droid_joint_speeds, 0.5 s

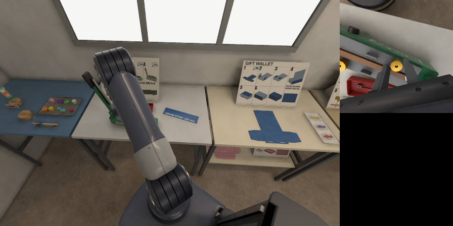R joints 22 57 76 0 47 5, 540 -195 834, 0 0 -100, 46 89 0, 32. Torso joints 530. Base. Camera -12 91 1551, 39 -51 -77, -80 -60 0

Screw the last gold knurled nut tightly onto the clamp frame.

[0.00, 0.00, -0.01, -0.01, 0.01, -2.21, 0.71, 0.000, 0.000, 0.000, 0.000]
